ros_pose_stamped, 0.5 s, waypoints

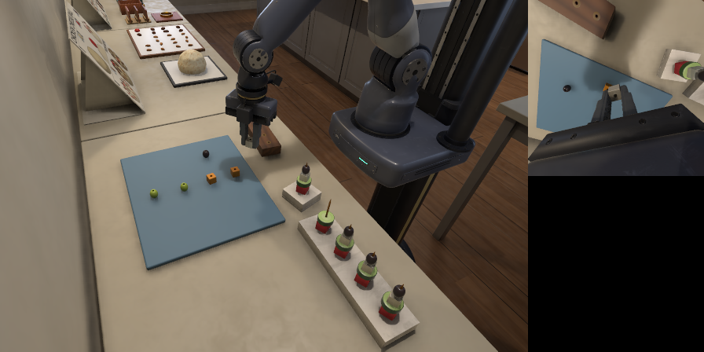R 438 -49 117, 0 -1 -100, -65 76 -1, 19. Base. Camera 714 554 590, -35 -66 -66, -90 43 5
pose: {position: {x: 0.4383, y: -0.0485, z: 0.1172}, orientation: {x: -0.348, y: 0.938, z: -0.003, w: 0.001}}
gripper: {position: 0.0195}
base: {forward: 0.0000, left: 0.0000, turn_left: 0.000}

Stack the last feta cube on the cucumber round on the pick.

pose: {position: {x: 0.4113, y: 0.1477, z: 0.1605}, orientation: {x: -0.245, y: 0.969, z: 0.003, w: 0.000}}
gripper: {position: 0.0157}
